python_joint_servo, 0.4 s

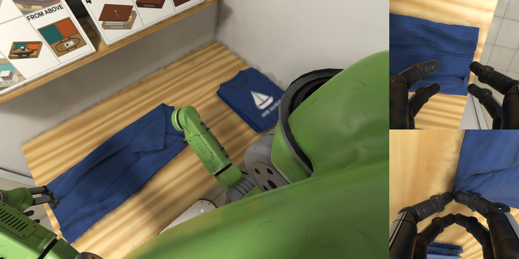R joints -5 -27 38 88 127 109 118, 423 -245 843, 17 -29 -94, 86 51 0, 0, tips 18 -8 146, 18 7 145, -18 6 145, -18 -5 145. L joints 27 -43 86 74 109 161 9, 361 341 1009, 0 0 -100, -29 96 0, 41, tips 19 29 147, 18 -29 147, -18 -28 147, -18 29 147. Torso joints 790. Base. Camera 87 -32 1617, 40 -24 -89, -51 -86 0
right.servo_j([-0.087, -0.467, 0.663, 1.528, 2.214, 1.909, 2.056])
right.gripper.move(0.000)
right.move_thumb(0.018, -0.008, 0.146)
right.move_index(0.018, 0.007, 0.145)
right.move_middle(-0.018, 0.006, 0.145)
right.move_ring(-0.018, -0.005, 0.145)
left.servo_j([0.470, -0.746, 1.499, 1.289, 1.900, 2.802, 0.158])
left.gripper.move(0.041)
left.move_thumb(0.019, 0.029, 0.147)
left.move_index(0.018, -0.029, 0.147)
left.move_middle(-0.018, -0.028, 0.147)
left.move_ring(-0.018, 0.029, 0.147)
torso.move(0.790)
base.move(0.000, 0.000, 0.000)

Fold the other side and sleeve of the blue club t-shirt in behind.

right.servo_j([-0.084, -0.455, 0.647, 1.516, 2.173, 1.952, 2.176])
right.move_thumb(0.018, 0.001, 0.141)
right.move_index(0.018, -0.005, 0.139)
right.move_middle(-0.018, -0.005, 0.140)
right.move_ring(-0.018, 0.006, 0.139)
left.move_thumb(0.019, 0.028, 0.147)
left.move_ring(-0.018, 0.028, 0.147)
